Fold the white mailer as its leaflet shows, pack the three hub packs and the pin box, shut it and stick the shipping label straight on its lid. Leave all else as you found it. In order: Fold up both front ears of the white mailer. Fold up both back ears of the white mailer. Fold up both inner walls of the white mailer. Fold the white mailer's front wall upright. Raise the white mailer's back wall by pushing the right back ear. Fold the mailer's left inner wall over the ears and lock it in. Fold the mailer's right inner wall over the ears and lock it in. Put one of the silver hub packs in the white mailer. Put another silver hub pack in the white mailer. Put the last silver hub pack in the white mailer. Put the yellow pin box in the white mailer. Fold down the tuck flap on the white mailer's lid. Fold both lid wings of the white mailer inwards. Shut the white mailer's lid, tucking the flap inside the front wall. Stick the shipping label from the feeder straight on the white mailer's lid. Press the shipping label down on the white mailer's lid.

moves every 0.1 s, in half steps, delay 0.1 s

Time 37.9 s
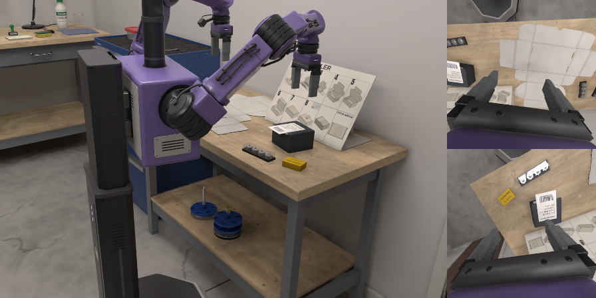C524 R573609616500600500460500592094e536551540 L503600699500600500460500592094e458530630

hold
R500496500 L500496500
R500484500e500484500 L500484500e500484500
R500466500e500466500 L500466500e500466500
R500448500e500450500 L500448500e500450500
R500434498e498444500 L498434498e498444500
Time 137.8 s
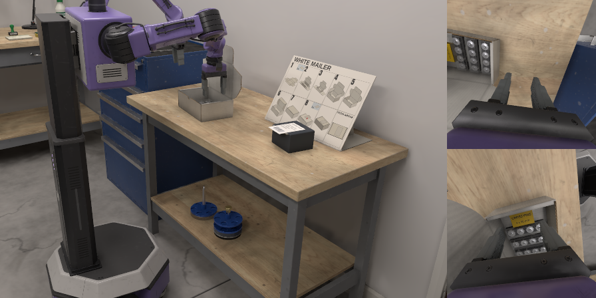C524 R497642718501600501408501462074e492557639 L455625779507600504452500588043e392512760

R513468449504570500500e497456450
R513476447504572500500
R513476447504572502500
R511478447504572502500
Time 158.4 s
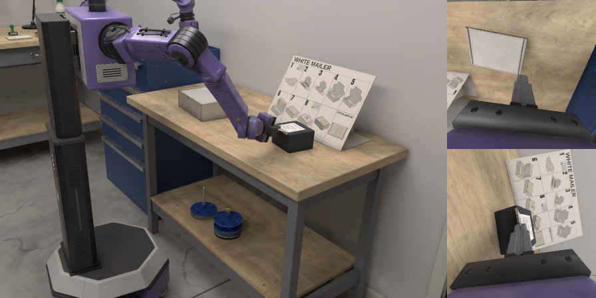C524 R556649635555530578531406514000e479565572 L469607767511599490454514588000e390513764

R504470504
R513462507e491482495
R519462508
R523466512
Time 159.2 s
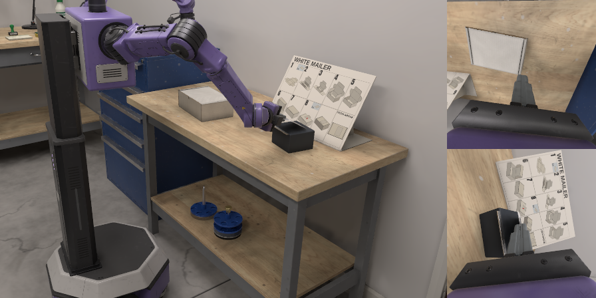C524 R560638638555530578531406514000e479559573 L470607767511599490454514588000e390513764

R452442571e470476475
R425466595500498498500e468510463
R406490613e470542455
R397500620500496500500
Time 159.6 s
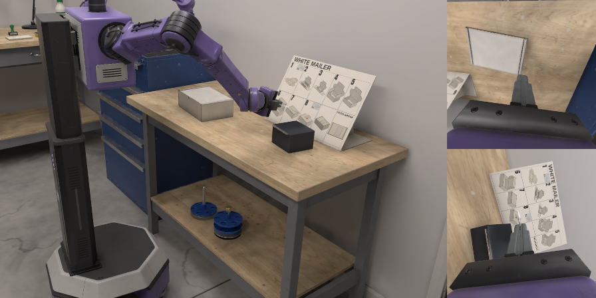C524 R555628648555530578531406514000e474554570 L469607767511599490454514588000e390513764

R393502622
R391502623500494500500
R391504625
R393506622
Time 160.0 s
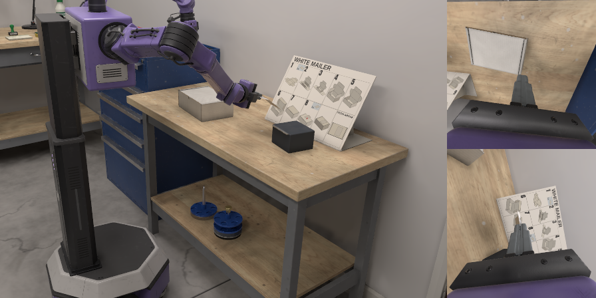C524 R538628668554530579530406515000e475559568 L469607767511599490454514588000e390513764

R393506622
R393506620500498502500
R393506620500496502500
R393506620
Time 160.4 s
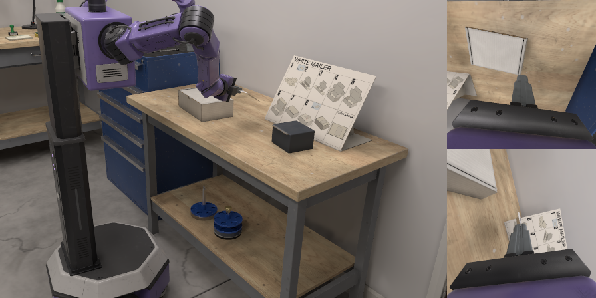C524 R522629686553530579530406515000e486551588 L469607767511599490454514588000e390513764

R393506620500496500500
R393506622
R395506618
R400506614500498500500
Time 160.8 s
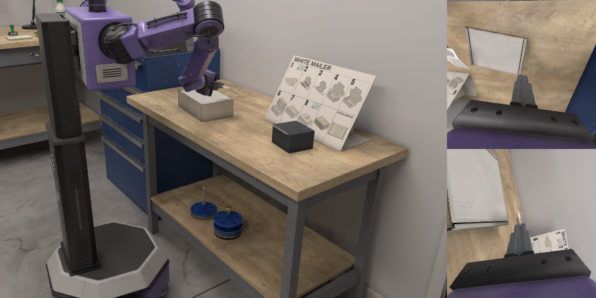C524 R502630710551530580530406516000e493551612 L469607767511599490454514588000e390513764

R415506596
R434504572500496500500
R458502544
R480500522
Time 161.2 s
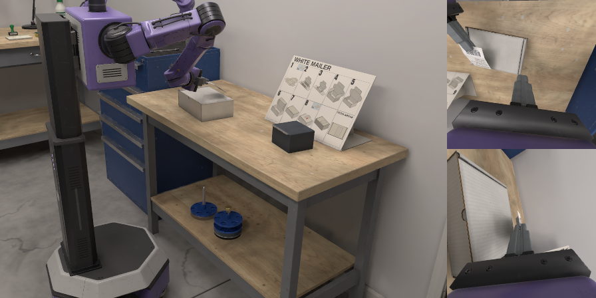C524 R487631727551530581530406516000e493554634 L469607767511599490454514588000e390513764

hold
R498500500
hold
hold
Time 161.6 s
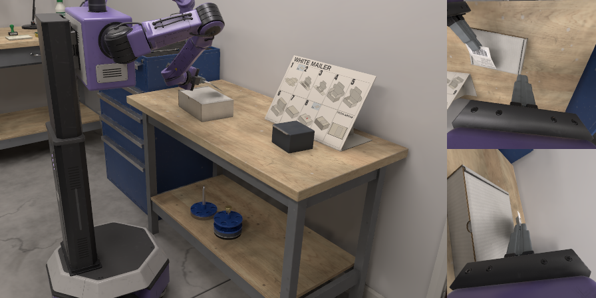C524 R484631730550530581530406516000e492555637 L469607767511599490454514588000e390513764

R494518499
R488536497500502500500
R484546496
R483546494
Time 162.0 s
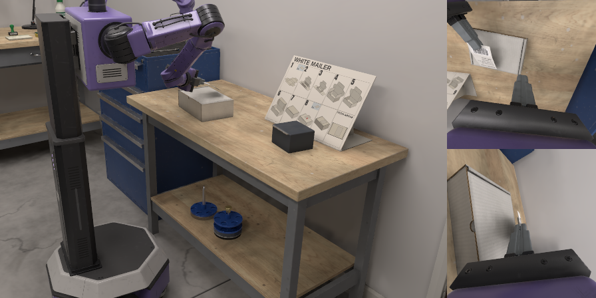C524 R483634729550530581530406517000e492557639 L469607767511599490454514588000e390513764

R485542491
R487538491
R491534493
R494526497
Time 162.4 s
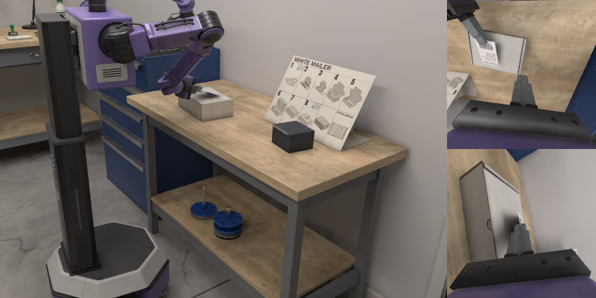C524 R481641728551530581530406516000e492562643 L469607767511599490454514588000e390513764

R496518498
hold
hold
hold
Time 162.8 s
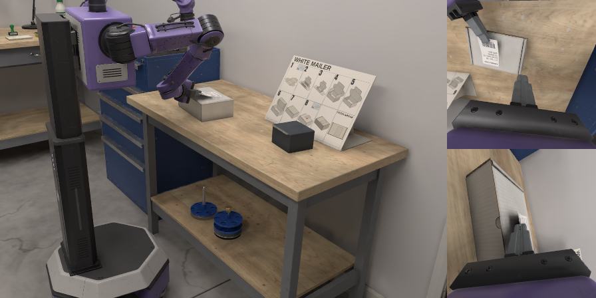C524 R480644728551530581530406516000e492565644 L469607767511599490454514588000e390513764

R500500500500500500512
hold
hold
hold
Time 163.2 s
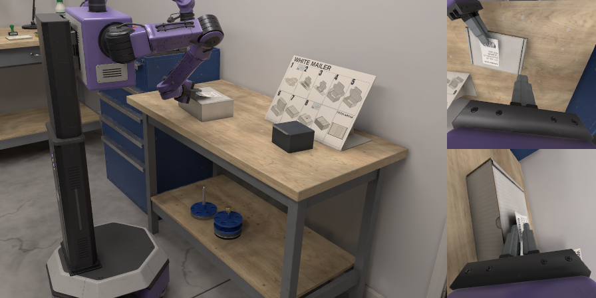C524 R480645728551530581530406516012e492565644 L469607767511599490454514588000e390513764

R496498498
R479490488498500500500
R462480477494500501500
R464474477482498506500
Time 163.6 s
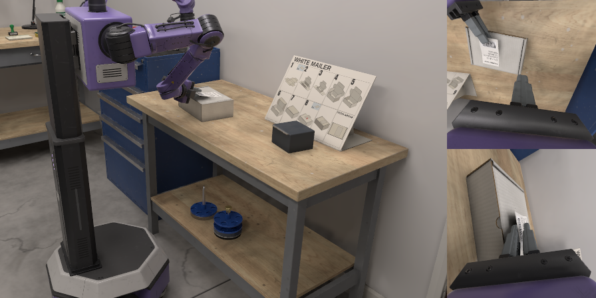C524 R479644728551530581530406516012e492565644 L469607767511599490454514588000e390513764

R481474488469496509500
R504478502459494514500
R523486512455494516500
R547496526455494518500
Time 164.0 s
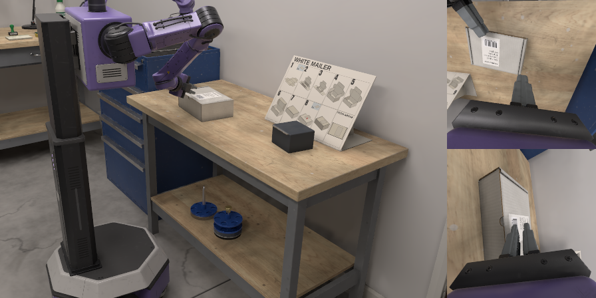C524 R475640725548544576533411531012e491557641 L469607767511599490454514588000e390513764

R566504540455494518500
R581510551454494520500
R588512556454494520500
R590512556458496522500e461462558
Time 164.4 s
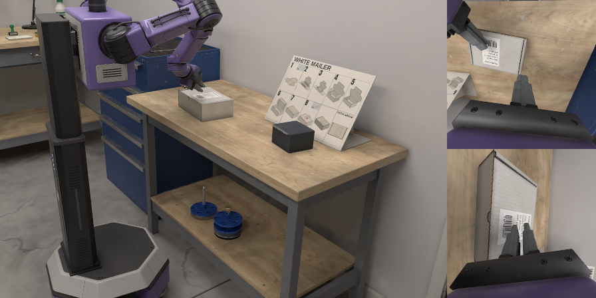C524 R485641730540567563540426554012e489548639 L469607767511599490454514588000e390513764

R581510553464496519500e471490559
R554518537475498514500
R526528520
R506534503
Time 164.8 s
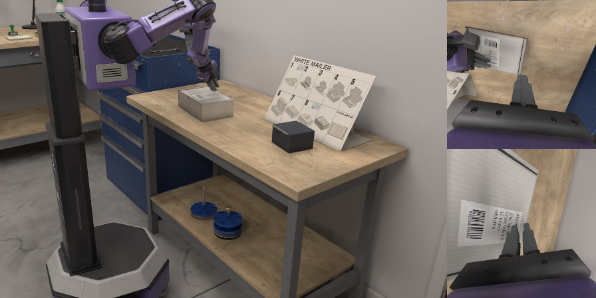C524 R499643740531583547545444569012e484545648 L469607767511599490454514587000e390513764

R500530498
hold
hold
R496494498502500500500
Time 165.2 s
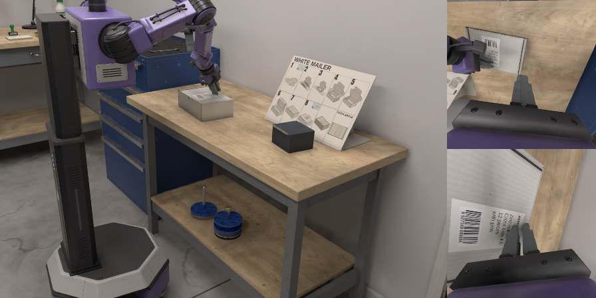C524 R500647740530584545546446571012e484548651 L469607767511599490454514588000e390513764

R489484493504500498500
R470486481513500491500
R449496467523500484500
R445508467525500486500
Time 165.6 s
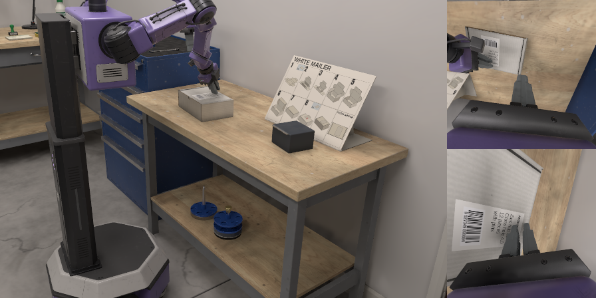C524 R499646739531582547545443569012e484546649 L470607767511599490454514587000e390513764

R462514481
R486514495510500497500
hold
R496498500
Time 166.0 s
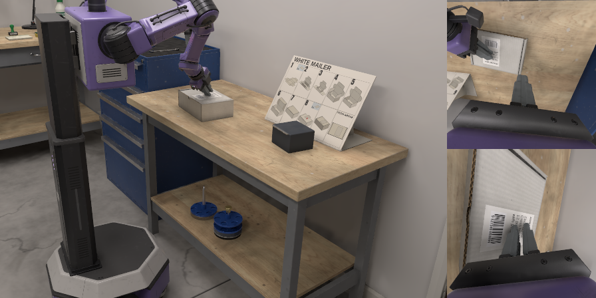C524 R492647735536575556541434563012e487549646 L469607767511599490454514588000e390513764

R492486499502500498500
R475484486509500493500
R451492470523500484500
R445506467527500483500
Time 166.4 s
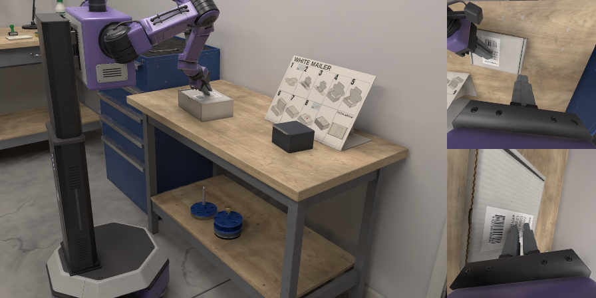C524 R490646735538573557539431561012e487548645 L469607767511599490454514587000e390513764

R460516478
R483514492
R496512498
R496498498
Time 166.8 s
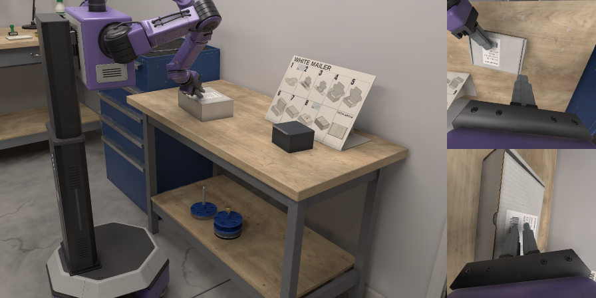C524 R483647730543563565534422552012e489553644 L469607767511599490454514588000e390513764

R494484497502500500500
R487466493504500498500
R483446490508500495500
R483450490508500495500
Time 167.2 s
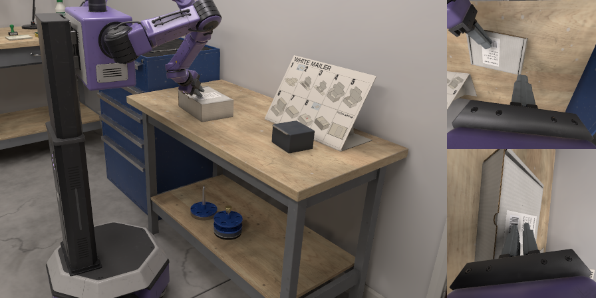C524 R482645730543561566534421551012e489551643 L469607767511599490454514588000e390513764

R489466495
R496486498
hold
hold
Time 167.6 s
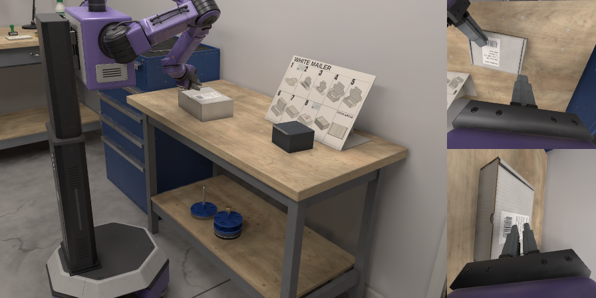C524 R480638729544558568532419549012e488547641 L469607767511599490454514588000e390513764

hold
R501480490500500498540 L498500500500500500540
R504460478500500498540 L498500500500500500540
R507436467500500500533 L500500500500500500540
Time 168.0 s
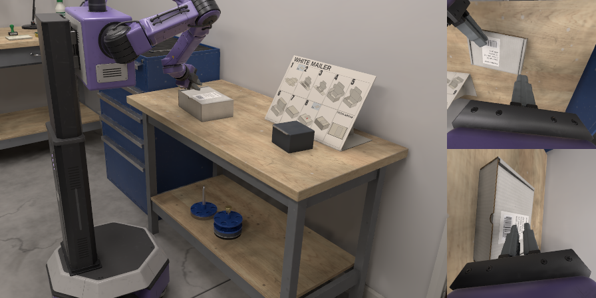C524 R480638728544558568532419549027e488547641 L469607767511599490454514588010e390513764

R506428461 L500498498500500500521
R505436467
R504452476
R503472488
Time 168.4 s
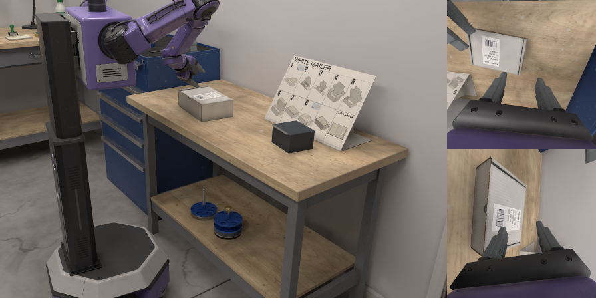C524 R481628723544558568532419549060e487538631 L469607767511599490454514588060e390513764

hold
hold
R500500500
L500500500
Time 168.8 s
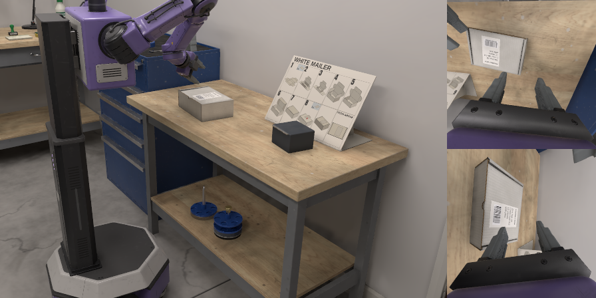C524 R481623721544558568532419549060e486536627 L469607767511599490454514587060e390513764

hold
hold
hold
hold
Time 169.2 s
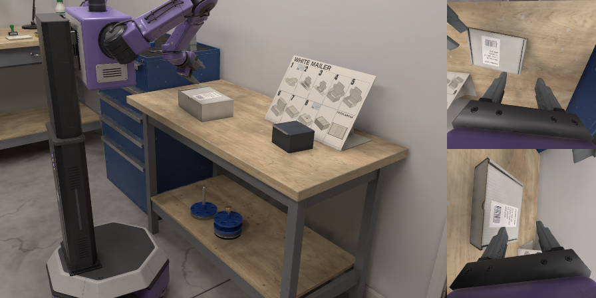C524 R481623721544558568532419549060e486536628 L469607767511599490454514588060e390513764

hold
hold
hold
hold
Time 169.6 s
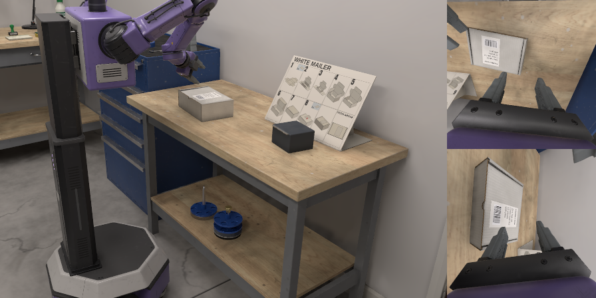C524 R481623721544558568532419549060e486536628 L469607767511599490454514588060e390513764

done
